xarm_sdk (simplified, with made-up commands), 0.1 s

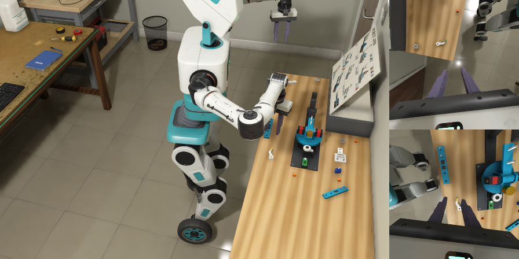R 354 -194 956, 0 -1 -100, 90 -44 0, 44. L 401 419 1064, 0 0 -100, -98 -17 0, 44. Base. Camera 218 -1494 2110, -12 74 -67, 99 13 -4
right.set_servo_cartesian([354.2, -193.7, 956.4, -180.0, 0.4, 64.2])
right.set_gripper_position(291)
left.set_servo_cartesian([401.5, 418.6, 1063.9, -180.0, -0.1, -80.0])
left.set_gripper_position(289)
base.move(0.0, 0.0, 0.0)

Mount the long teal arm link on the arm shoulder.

right.set_servo_cartesian([345.5, -146.0, 931.4, -180.1, -0.2, 75.0])
left.set_servo_cartesian([401.4, 418.6, 1063.9, -180.0, -0.2, -80.0])
base.move(-0.1, 0.0, 0.0)
